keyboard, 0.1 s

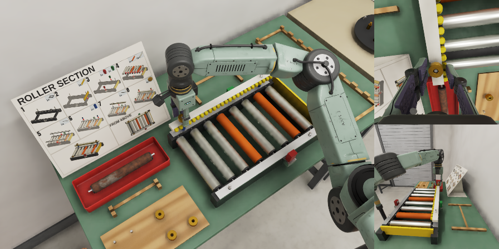R -29 826 569, 0 100 0, 44 0 -90, 36. Base. Camera 1815, -1 84 55, 100 2 0

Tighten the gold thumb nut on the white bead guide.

> w1 q12
